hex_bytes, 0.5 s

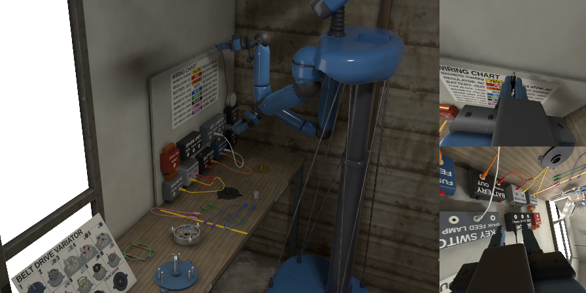R 91 1007 2451, -79 49 -38, 43 0 -90, 38. L 7 562 2430, -87 26 42, 44 0 90, 11. Base. Camera 1256, 0 41 91, 100 -1 0

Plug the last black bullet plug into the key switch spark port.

6F27FE9A98157D87D8A9A800800800800800800FFF800800800
